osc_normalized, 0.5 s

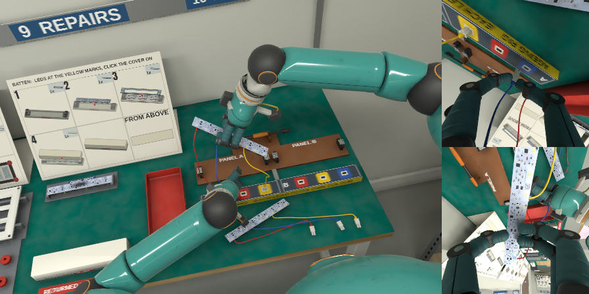R 523 134 235, 18 40 -90, -96 25 -9, 12, tips 0 -18 130, 12 11 129, -12 10 131. L 494 162 63, 68 -7 -73, -33 86 -39, 25, tips 0 8 143, 12 -12 141, -12 -58 147. Base. Camera -82 176 910, 65 -3 -76, -17 -98 -10

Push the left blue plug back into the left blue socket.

[0.020, 0.059, -0.081, -0.008, 0.017, 0.005, 0.99, 0.000, 0.000, 0.000, 0.000, 0.000, 0.000, 0.000, 0.000, 0.000, 0.026, 0.061, 0.011, 0.044, -0.066, 0.080, 0.83, 0.000, 0.000, 0.000, 0.000, 0.000, 0.000, 0.000, 0.000, 0.000, 0.000, 0.000, 0.000]
